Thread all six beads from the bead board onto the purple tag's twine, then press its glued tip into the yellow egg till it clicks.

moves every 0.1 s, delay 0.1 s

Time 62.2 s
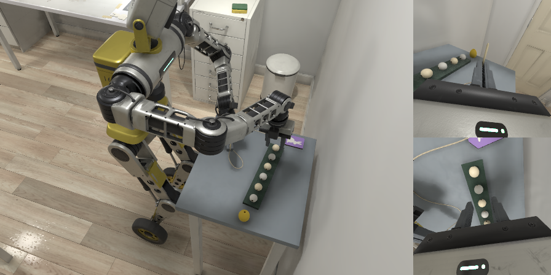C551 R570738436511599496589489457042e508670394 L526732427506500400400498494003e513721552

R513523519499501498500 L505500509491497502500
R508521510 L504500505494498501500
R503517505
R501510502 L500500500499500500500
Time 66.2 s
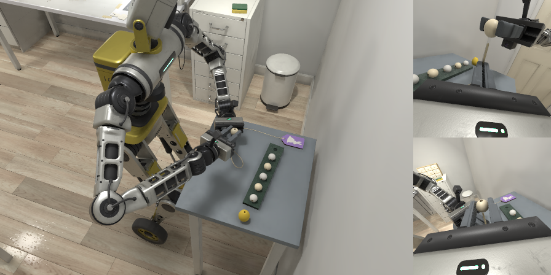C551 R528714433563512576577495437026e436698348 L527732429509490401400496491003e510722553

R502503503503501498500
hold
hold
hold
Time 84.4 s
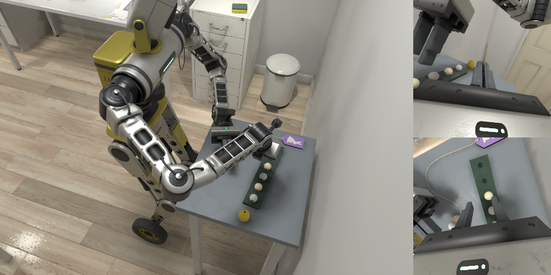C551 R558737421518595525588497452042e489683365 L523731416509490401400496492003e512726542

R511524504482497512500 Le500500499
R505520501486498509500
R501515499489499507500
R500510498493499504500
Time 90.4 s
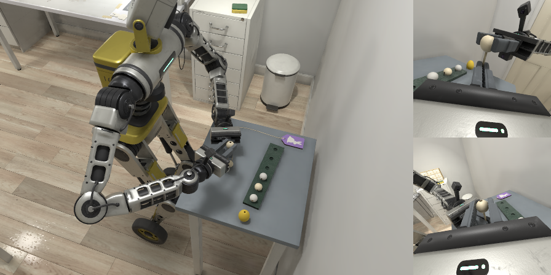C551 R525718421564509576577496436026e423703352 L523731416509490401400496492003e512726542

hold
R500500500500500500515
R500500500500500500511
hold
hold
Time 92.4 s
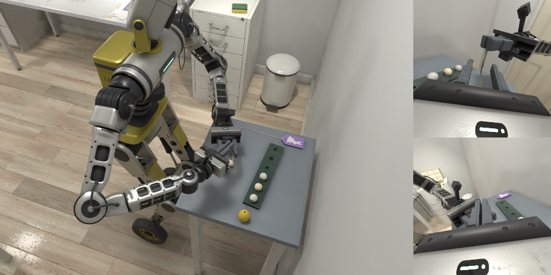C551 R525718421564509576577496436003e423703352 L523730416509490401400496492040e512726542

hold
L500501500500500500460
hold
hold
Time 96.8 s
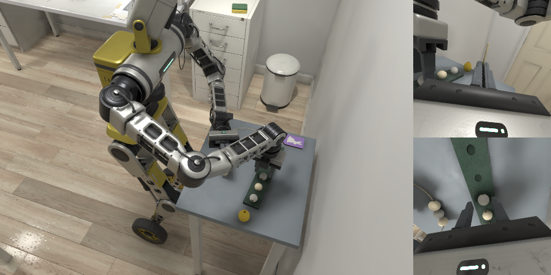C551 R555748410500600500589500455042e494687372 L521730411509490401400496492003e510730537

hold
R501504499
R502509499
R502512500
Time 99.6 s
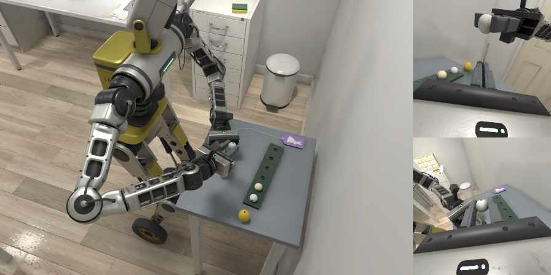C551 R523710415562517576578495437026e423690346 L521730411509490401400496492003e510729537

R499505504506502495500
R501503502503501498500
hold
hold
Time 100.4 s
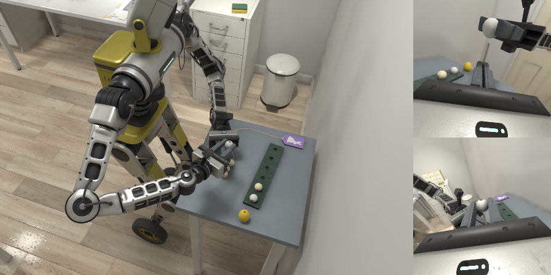C551 R523712416564507577577494436026e421698350 L521730411509490401400496492003e510729537

R498504499503499493500
R498504499502500495500
R499505499
R499505500
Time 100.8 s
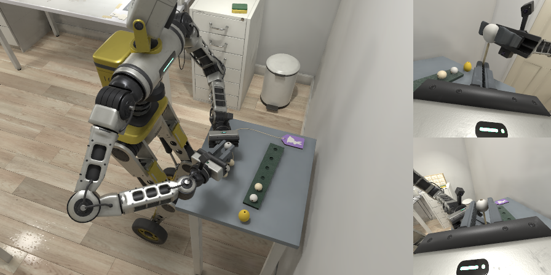C551 R522714416564500577577490436026e419703353 L521730411509490401400496492003e510729537

R500506500
R500506499
R499506500
R499505500
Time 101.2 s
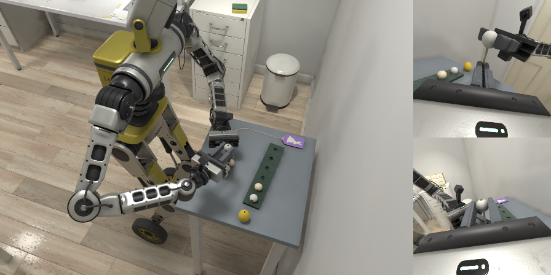C551 R522716416564500577577490436026e418704354 L521730411509490401400496492003e510729537

R500505500
R500505500
hold
R500501500
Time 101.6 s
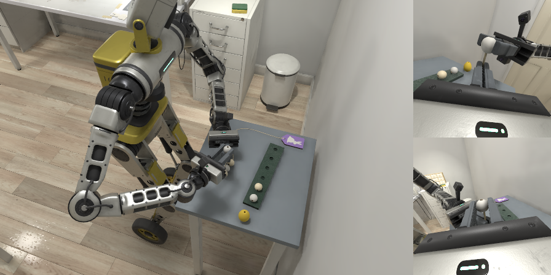C551 R522718416564500577577490437026e418705355 L521730411509490401400496492003e510729537

hold
hold
R500500500500500499515
R500500500500500499511
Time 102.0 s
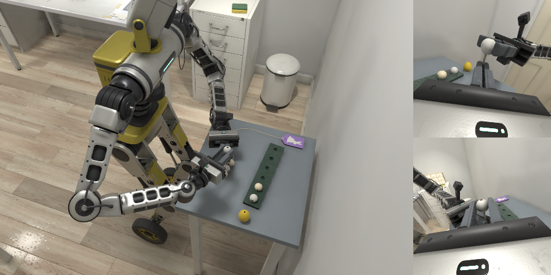C551 R522718416564500577577490436029e418705355 L521730411509490401400496492003e510729537

hold
hold
hold
R500499500
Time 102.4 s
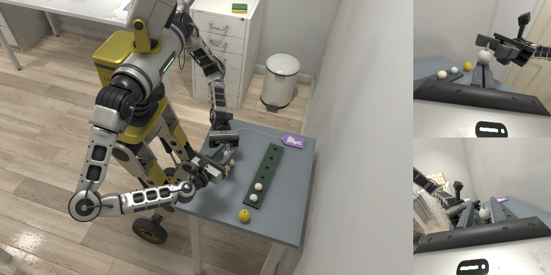C551 R522718416564500577576489436037e418706355 L521730411509490401400496492003e510729537

R501498500500500500463
hold
hold
hold
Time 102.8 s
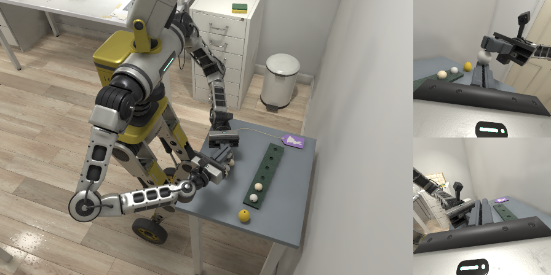C551 R522718416564500577577490436003e418705355 L521730411509490401400497492003e510729537

L500500500501500501500
hold
hold
hold
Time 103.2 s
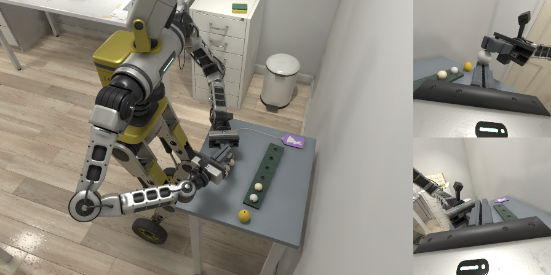C551 R522718416564500577577490436003e418705355 L521730411509490401400496492003e510729537

L499500500500500500537
hold
L500500500
hold
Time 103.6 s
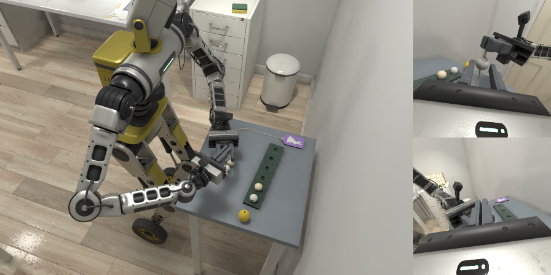C551 R522718416564500577576489436003e418705355 L521730411509490401400496491040e509729537

hold
hold
hold
hold
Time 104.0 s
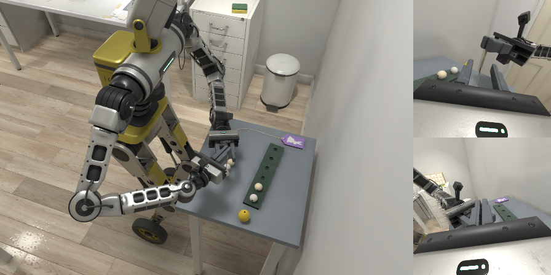C551 R522718416564500577576489436003e418705355 L521730411509490401400496492040e509729537

L500500500500500500460
hold
hold
hold
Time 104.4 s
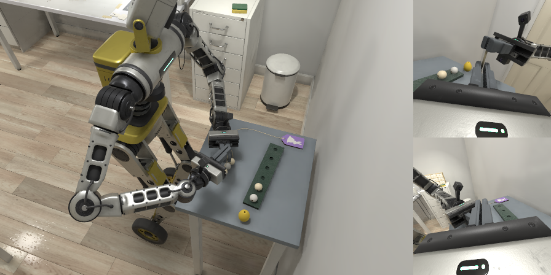C551 R522718416564500577577490436003e418705355 L521730411509490401400496491003e509729537

hold
hold
hold
hold
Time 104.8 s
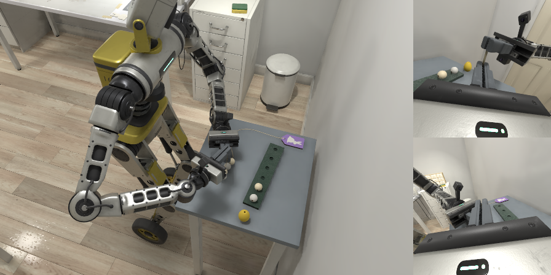C551 R522718416564500577577490437003e418705355 L521730411509490401400496491003e509729537

hold
hold
hold
hold
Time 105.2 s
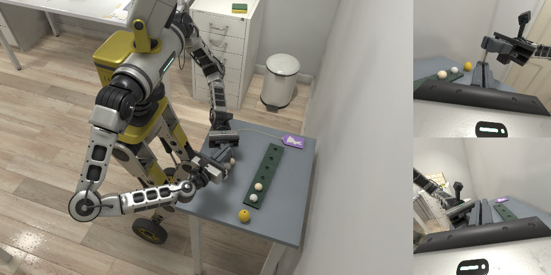C551 R522718416564500577577490437003e418705355 L521730411509490401400496491003e509729537

hold
hold
R500500500500500500517
hold
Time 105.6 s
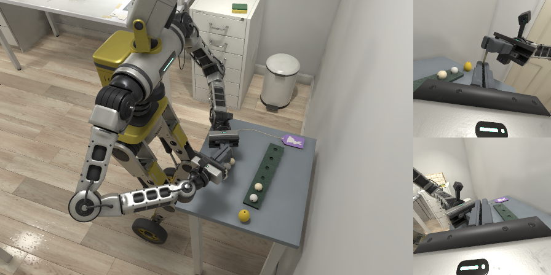C551 R522718416564500577577490437003e418705355 L521730411509490401400496491003e509729537

hold
hold
hold
hold
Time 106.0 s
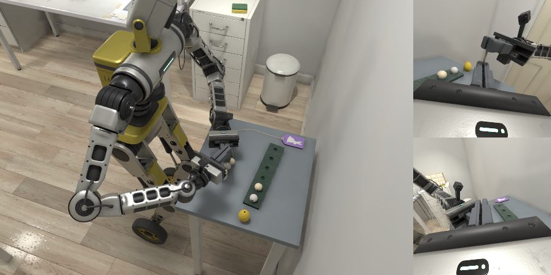C551 R522718416564500577577490436020e418705355 L521730411509490401400496492003e509729537

R500500500500500500522
R498499498
R496498494499500500500
R497497488494499504500
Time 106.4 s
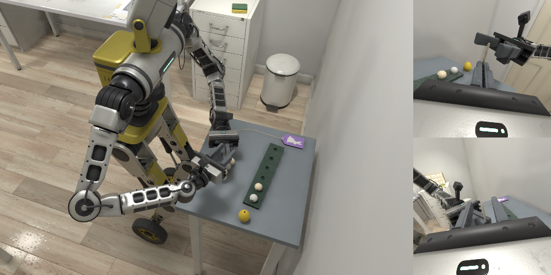C551 R521717414564500577576490436042e417704354 L521730411509490401400496492003e509729537

R500498482489498509500
R509501480483498512500e515466479
R518505481479498515500e524479485
R525509483477499517500e533493491 L500500498
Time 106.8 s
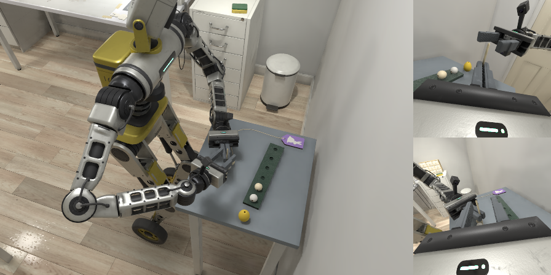C551 R524718407560524576580488441042e424692346 L521730411509490401400496491003e509730537

R528514486477499517500e542500495 L499499495
R529517490477499517500 L498499493
R529517493476499518500 L497498491
R528520494475499518500 L496499491
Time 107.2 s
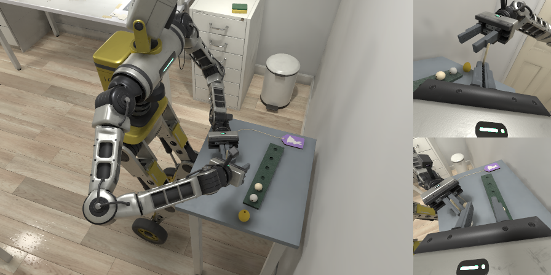C551 R536724402547563562584490447042e445693346 L520730408509490401400496492003e508731534

R526524494475499518500 L496500492
R522527496475499517500 L497500494
R519527498476498517500 L499500497
R514527499478498516500
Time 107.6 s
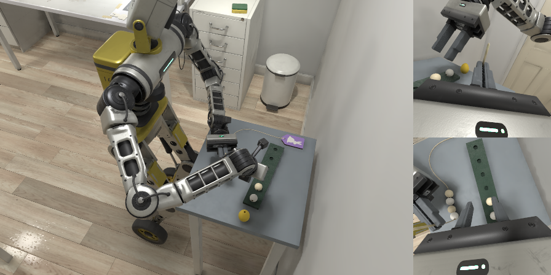C551 R547735400524591533588494452042e471692354 L519729405509490401400496491003e507732531

R509526498480499514500 L500500500
R504522497483499512500
R501517497487499509500
R500512498492499506500
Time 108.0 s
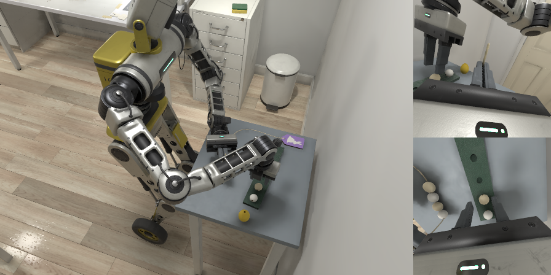C551 R550746399503600504589500455042e485691364 L519729405509490401400496491003e507732531

R500507500495499503500
R500503500498500501500
hold
hold
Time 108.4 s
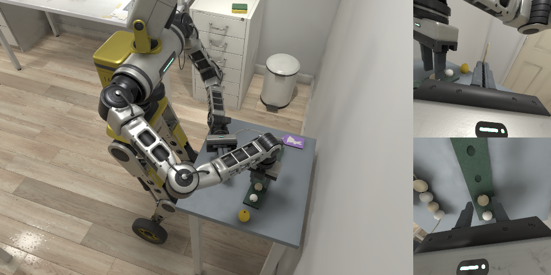C551 R550748399500600500589500455042e486691365 L519729405509490401400496492003e507732531

hold
hold
hold
hold
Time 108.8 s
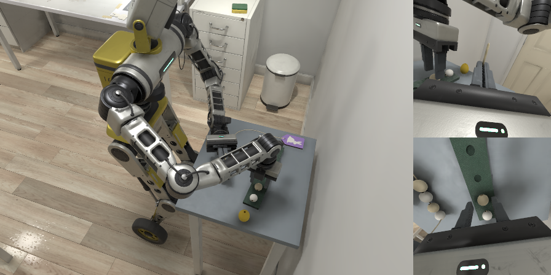C551 R550748399500600500589500455042e486691365 L519729405509490401400496492003e507732531

hold
hold
hold
R500504500
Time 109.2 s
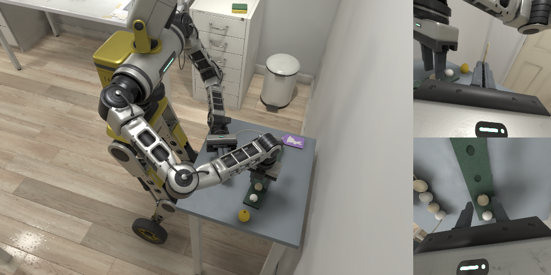C551 R550748399500600500589500455042e486691365 L519729405509490401400496492003e507732531

R500508500
R500512500
R501513499
R501511500
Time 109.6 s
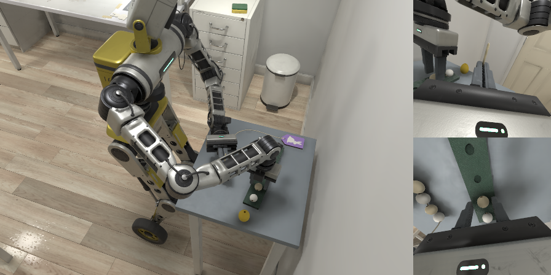C551 R550753399500600500589500455042e486693366 L519729405509490401400496491003e507732531

R500508500500500500460
R500505500500500500460
R500502500500500500460
R500500501500500500490
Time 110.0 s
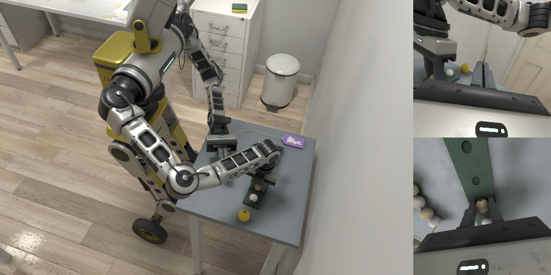C551 R550755398500600500589500455026e486694367 L519729405509490401400496492003e507732531

R500499501500500500490
R500494501501500499490
R500488501503500498500
R499479502509501494500
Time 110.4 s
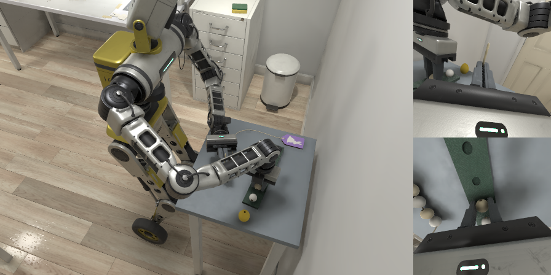C551 R550753399501600501589500455026e485693365 L519729405509490401400496492003e507732531

R498472504516502489500
R492467506521503485500
R486463507524503484500
R481462507526503483500
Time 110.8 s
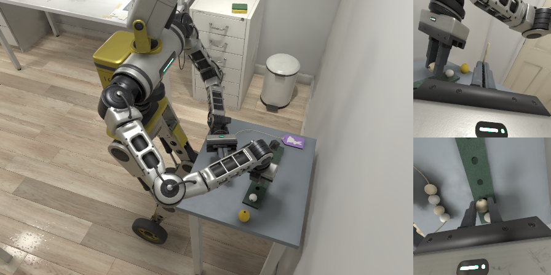C551 R547738401522593530587495451026e470693354 L519729405509490401400496492003e507732531

R477463507526503483500
R474465507526503483500
R473466507526503482500
R471468507526503482500
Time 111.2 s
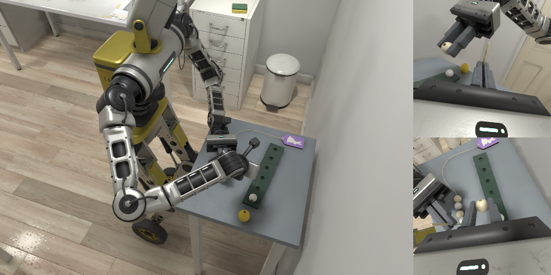C551 R537724404543570557583493445026e444692346 L519729405509490401400496492003e507732531

R469470507525502483500
R471474508523502484500
R474479509521503486500
R481489510518503488500e472500506
